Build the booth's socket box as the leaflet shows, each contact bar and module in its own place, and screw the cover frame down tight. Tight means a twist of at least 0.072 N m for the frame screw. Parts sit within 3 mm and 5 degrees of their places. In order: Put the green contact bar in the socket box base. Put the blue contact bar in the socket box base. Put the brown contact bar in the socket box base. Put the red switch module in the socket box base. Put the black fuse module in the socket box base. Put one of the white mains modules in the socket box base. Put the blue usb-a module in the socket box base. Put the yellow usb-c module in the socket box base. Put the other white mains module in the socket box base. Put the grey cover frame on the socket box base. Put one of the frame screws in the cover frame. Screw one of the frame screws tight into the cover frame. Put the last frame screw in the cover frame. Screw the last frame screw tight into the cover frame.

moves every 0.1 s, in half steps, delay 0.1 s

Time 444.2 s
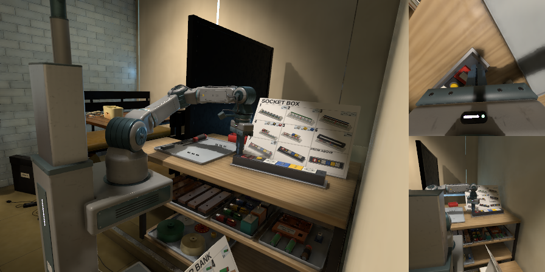C513 R539570479500600500468500595002e471520533

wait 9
R500502500
hold
R500502500
R500502500
hold
R500502500
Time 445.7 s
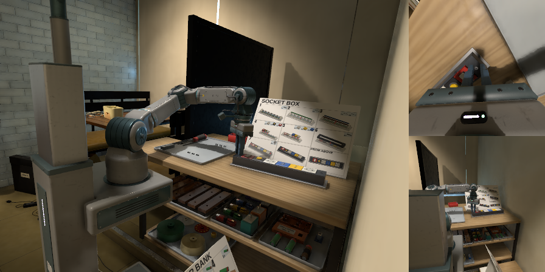C513 R539570479500600500468500595015e471520533

hold
hold
R500502500500500500485
hold
hold
R498500501
hold
hold
hold
R500500500
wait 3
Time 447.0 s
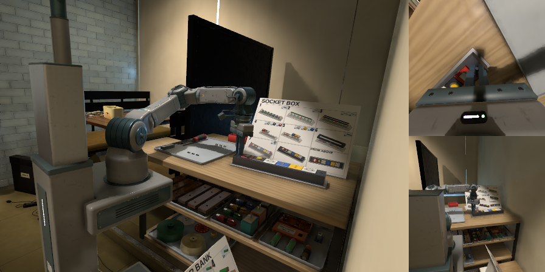C513 R539570478500600500468500595007e471520533

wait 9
R500500500500504500500
R500500500500514500500
R500500500500520500500
R500500500500524500500
R500500500500524500500
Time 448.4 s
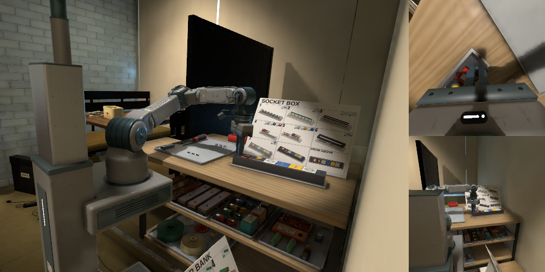C513 R539570478500600500475500597008e471520533

R500500500500524500500
R500500500500522500500
R500500500500522500500
R500500500500524500500
R500500500500520500500
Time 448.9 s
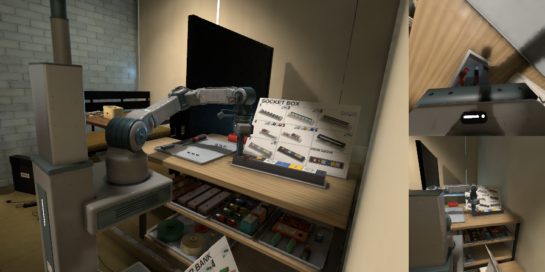C513 R539570478500600500495500600007e472522533

R500500500500514500500
R500500500500510500500
R500500500500508500500
R500500500500498500500
hold
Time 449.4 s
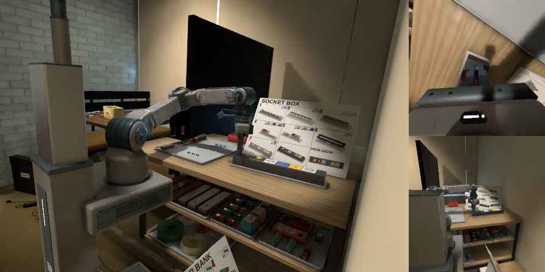C513 R540570478500600500508500600008e472522533

hold
hold
hold
R500500500500500500514
R500500500500500500507
hold
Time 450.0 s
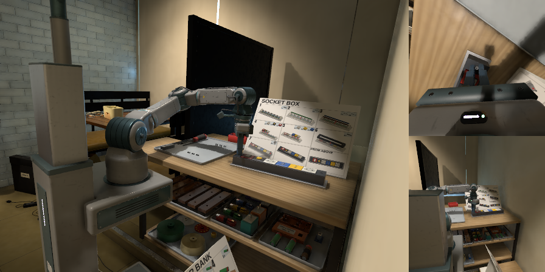C513 R540570478500600500505500600009e472522533

hold
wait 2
R500500500500500500503
R500498500500498500500
R500498500500482500500
R500498500500462500500
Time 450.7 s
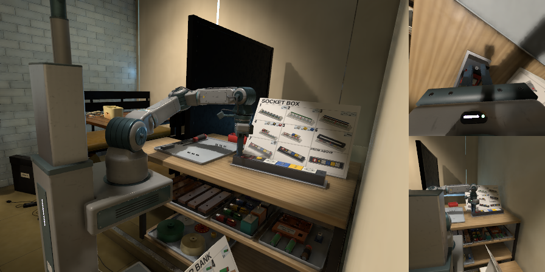C513 R540570478500600500505500600018e472522533

R500500500500436500500e496482495
R500500500500418500500
R500500500500406500500
R500498500500404500500e490464490
R500500500500404500500
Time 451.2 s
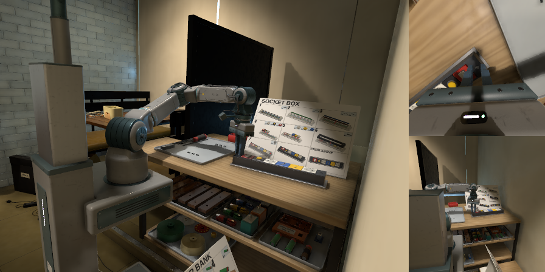C513 R539570478500600500451500587018e470516532

R502500499500406500500e492468489
R500500497500406500500
R500498497500406500500e492464486
R500500500500404500500
R500500500500404500500e490462483
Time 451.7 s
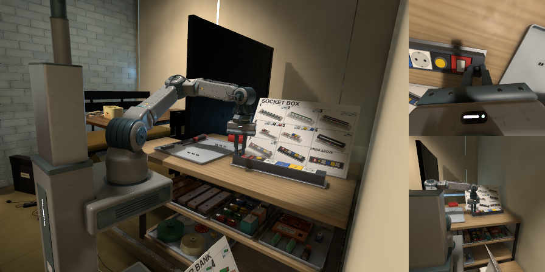C513 R539570478500600500403500524018e468507529

R500500500500404500500
R500498500500406500500e492460479
R501498502500406500500
R500500500500406500500e492460476
R500500500500404500500
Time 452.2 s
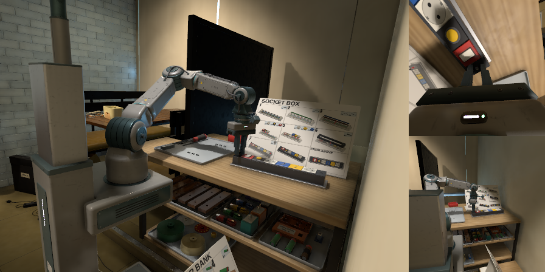C513 R539570478500600500417500445018e466496523

R499500498500408500500e494462472
R500498500500422500500
R500500500500444500500
R500500500500468500500
R500500500
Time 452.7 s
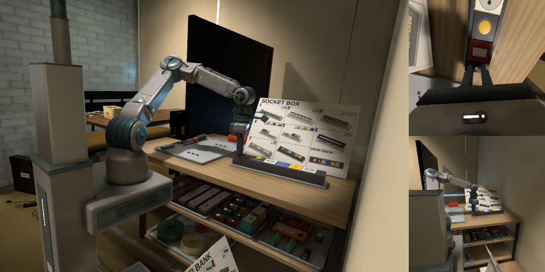C513 R539570478500600500473500404018e464487517

hold
hold
hold
R500500500500500500482
hold
hold
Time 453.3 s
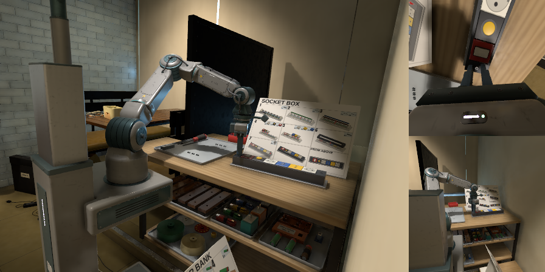C513 R539570478500600500478500402018e464487516

hold
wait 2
R500500500500504500500
R500500500500508500500
R500500500500510500500
R500500500500510500500
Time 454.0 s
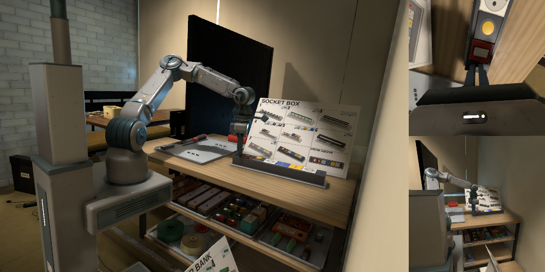C513 R539570478500600500475500403008e464487516

R500500500500510500500
R500500500500510500500
R500500500500510500500e502510509
R500500500500510500500
R500500500500510500500
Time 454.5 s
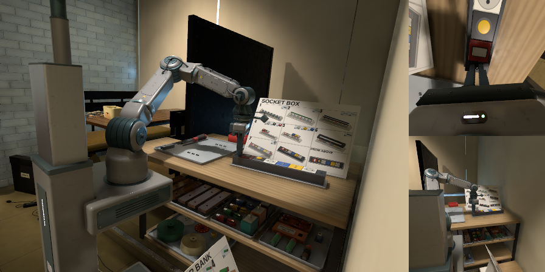C513 R539570478500600500466500406008e464488517

R500500500500510500500
R500500500500510500500
R500500500500510500500
R500500500500510500500
R500500500500510500500
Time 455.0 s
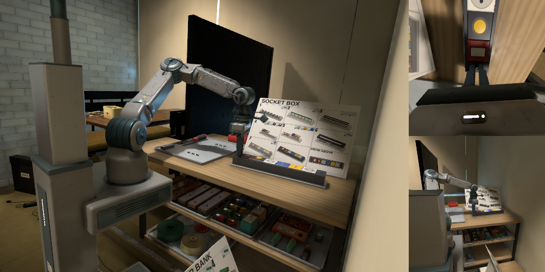C513 R539570478500600500458500409008e464489519

R500500500500510500500
R500500500500510500500
R500500500500510500500
R500500500500510500500
R500500500500510500500
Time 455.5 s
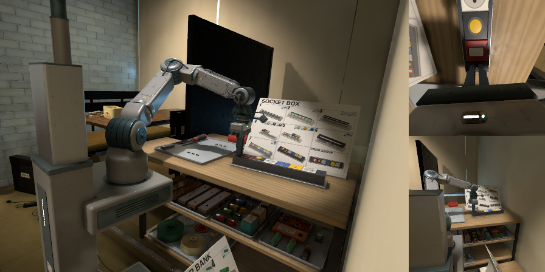C513 R539570478500600500451500413008e464490519

R500500500500510500500
R500500500500510500500
R500500500500510500500
R500500500500510500500
R501500502500510500500
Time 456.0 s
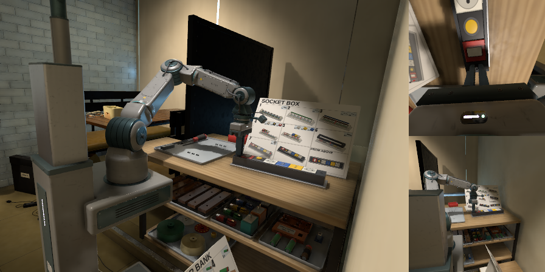C513 R539570478500600500443500418008e464491520

hold
hold
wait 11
R501500502500506500500e502508506
R501500502500512500500e500510507
R501500502500514500500
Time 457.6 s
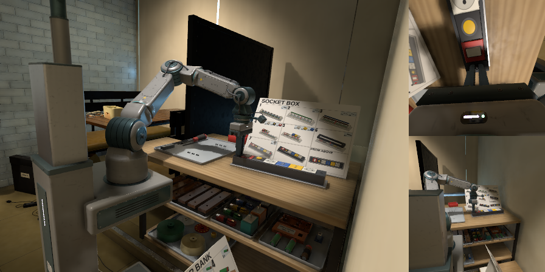C513 R539570478500600500439500421008e465492521

R500500500502514499500
R500500500502514499500
R501500502500516500500
R501500502500516500500
R500500500500516500500
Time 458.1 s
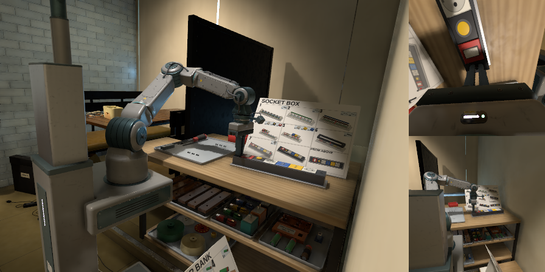C513 R539570478500600500429500429007e465494522

R500500500502514499500
R500500500500514500500e500510507
R500500500500512500500
R500500500500508500500
R500500500500506500500
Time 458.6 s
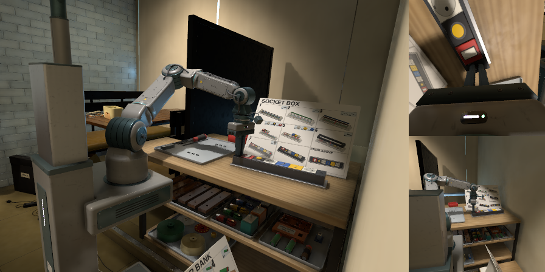C513 R539570478500600500421500438008e465496523

hold
R500500500500504500500
R500500500500506500500
R500500500500506500500
R500500500500506500500
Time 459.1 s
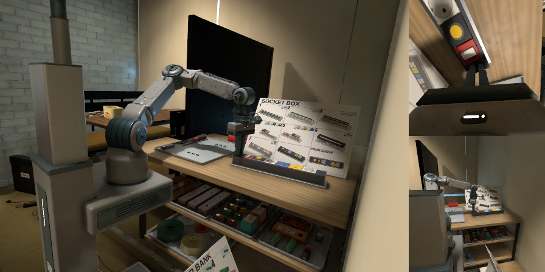C513 R539570478500600500419500442008e465496523

hold
R502500499500506500500
R502500499500506500500
hold
R500500500500502500500
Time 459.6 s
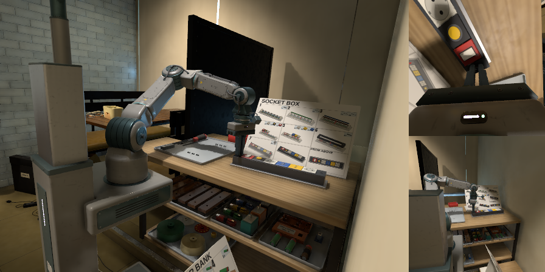C513 R539570478500600500416500445007e465497524

hold
hold
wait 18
R502500499500500500514
R502500499500500500510
hold
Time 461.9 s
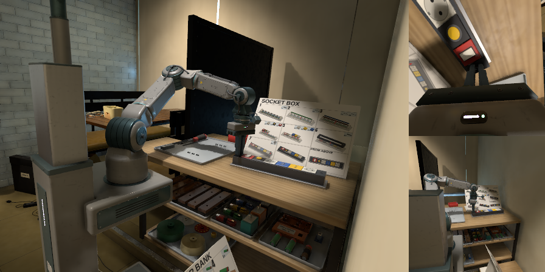C513 R539570478500600500416500446019e465497524

hold
R498498501500492500500
R500500500500480500500
R500500500500460500500e497486492
R500500500500442500500
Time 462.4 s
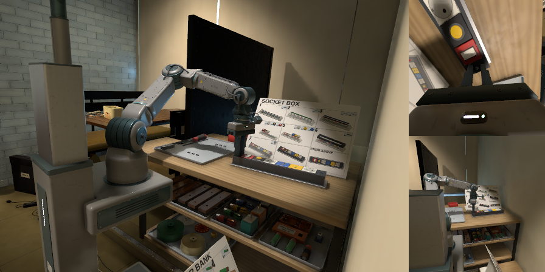C513 R539570478500600500421500439017e465496523

R501498502500428500500
R500498500500426500500e495468476
R500498500500432500500
R500500500500446500500
R500500500500466500500
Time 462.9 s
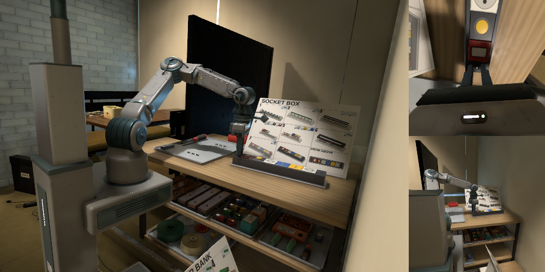C513 R539570478500600500468500405017e464489518

hold
R500500500500496500500
hold
hold
R498500501
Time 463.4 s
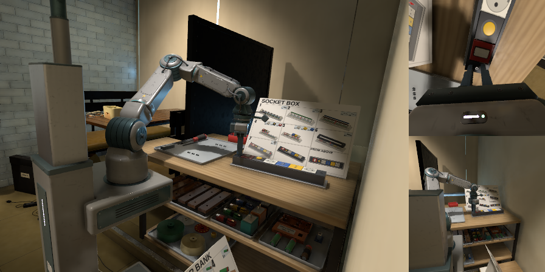C513 R540570478500600500478500402017e464486516

R498500501500500500483
hold
hold
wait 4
R500500500500502500500
hold
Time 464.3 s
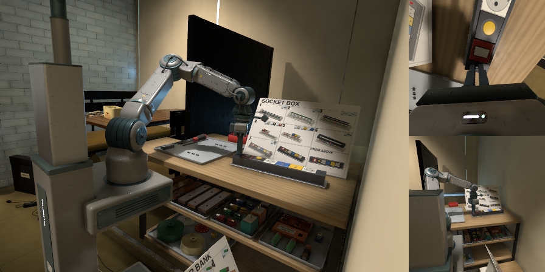C513 R539570478500600500478500402008e464486516

hold
hold
hold
hold
R500500500500502500500
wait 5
R500500500500502500500
hold
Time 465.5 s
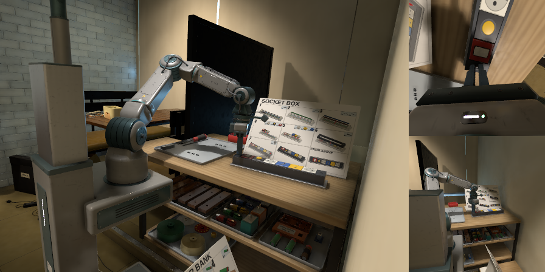C513 R539570478500600500476500403008e464487516

hold
hold
R500500500500502500500
hold
hold
hold
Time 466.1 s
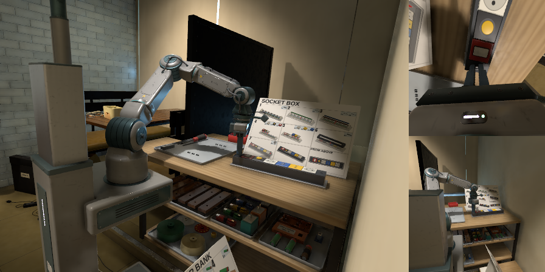C513 R539570478500600500475500403008e464487516

hold
hold
hold
R500500500500502500500
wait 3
R500502500
Re501506504
hold
hold
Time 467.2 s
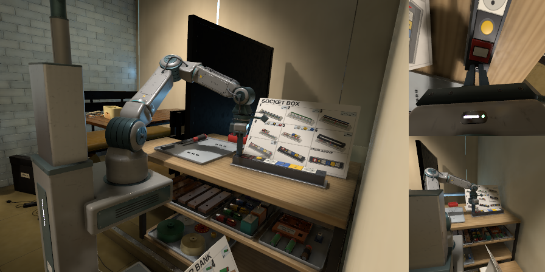C513 R539570478500600500474500404008e464487517

hold
R500500500500502500500
hold
hold
hold
R500498500
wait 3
R500500500500502500500
hold
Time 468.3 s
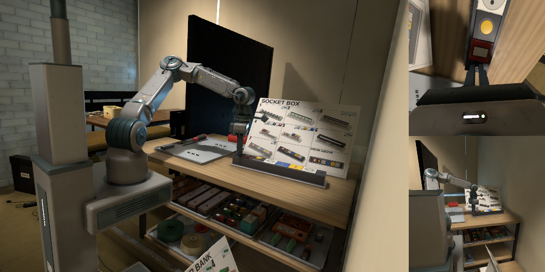C513 R539570478500600500473500404008e464488517

hold
hold
R502500499500502500500
hold
hold
hold
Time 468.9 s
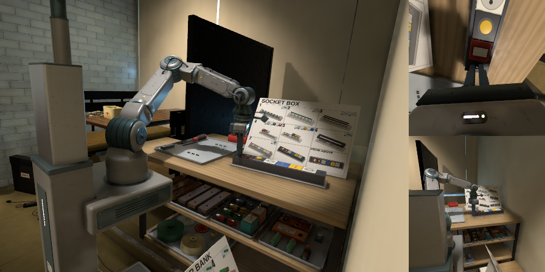C513 R539570478500600500471500404008e464488517

R500500500
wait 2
R500500500500526500500
R500500500500552500500
R500500500500564500500e503532525
R500500500500564500500
R500500500500566500500
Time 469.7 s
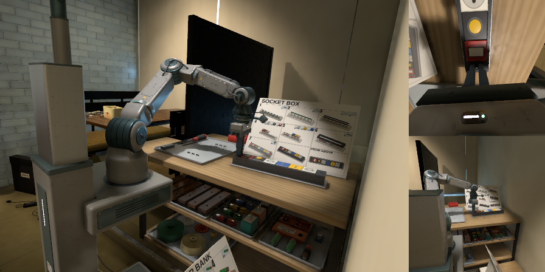C513 R539570478500600500446500416008e464491520

R500500500500566500500e506530521
R500500500500564500500
R500500500500560500500
R500500500500540500500
hold
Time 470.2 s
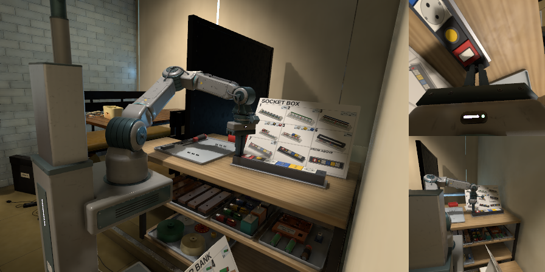C513 R539570478500600500410500457007e466498525

hold
hold
R501500502500504500500
R501500502500510500500
R500500500500512500500e502512506
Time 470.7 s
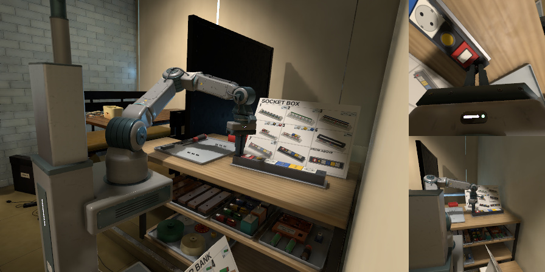C513 R539570478500600500406500466007e466499525

R502500499502512499500
R502500499500512500500
R502500499500512500500
R500502500500512500500
R500502500500512500500
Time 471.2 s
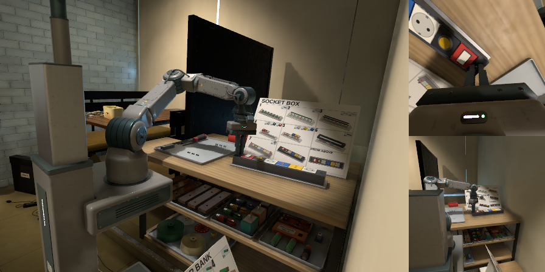C513 R539570478500600500403500476008e466501526

R500502500500508500500
hold
hold
R500500500500500500514
R500500500500500500510
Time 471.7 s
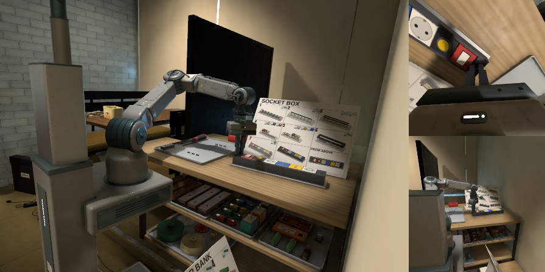C513 R539570478500600500402500481008e466502526

hold
hold
R500500500500492500500
R501498502500476500500
R501498502500454500500e496482491
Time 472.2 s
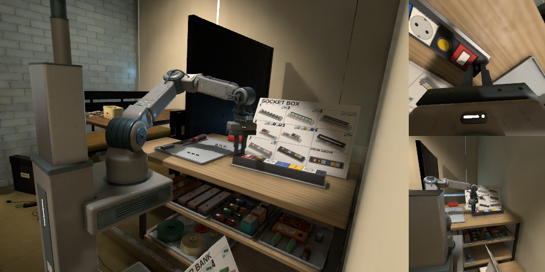C513 R539570478500600500403500478018e466502526

R500498500500434500500
R500500500500422500500e494468482
R500500500500418500500
R502500499500418500500e493466478
R502500499500418500500
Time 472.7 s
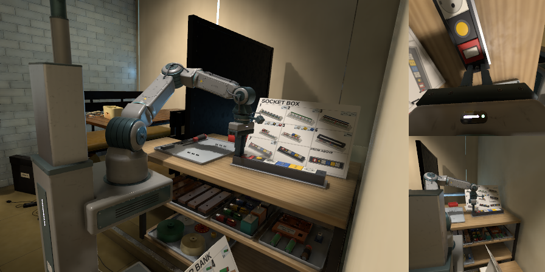C513 R539570478500600500433500426018e465495522

R502500499500426500500
R500498500500440500500e496474481
R500500500500462500500
R500500500500482500500
hold
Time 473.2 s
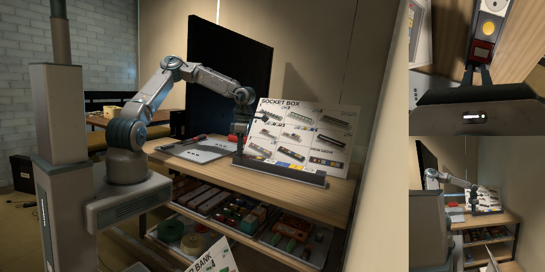C513 R540570478500600500477500403018e464488517

hold
hold
R500486500
R498470501
R485462506500496500500
R468466514500488500500
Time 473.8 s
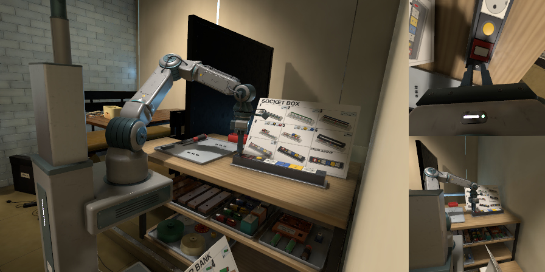C513 R540567478500600500478500402018e463486516

R445476523500478500500e434476499
R428488531500472500500e418476501
R417498536500468500500e409478498
R416502538500468500500e407480492
R415502540500468500500e404484489
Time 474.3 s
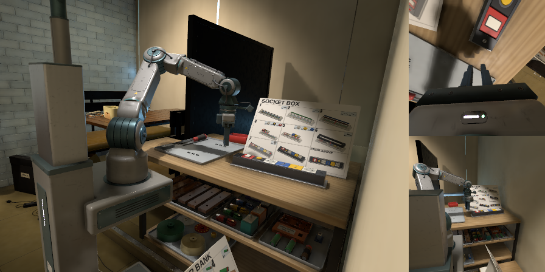C513 R524562485501600500500500400018e447480515

R414502542500466500500e405486486
R414500542500466500500e402490483
R413498540500468503500
R413498540500468503500
R411500538498466501500
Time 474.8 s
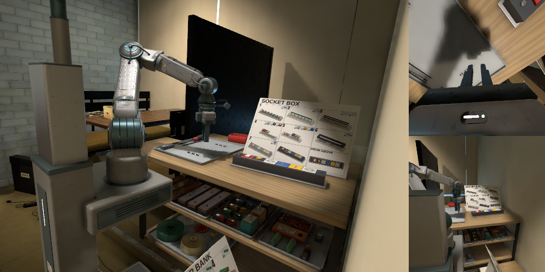C513 R502562496500600500528500404018e422477512

R411502538500466500500e403508470
R413502540500468500500
R414500542501468502500
R415500540500466503500
R417500542500466500500
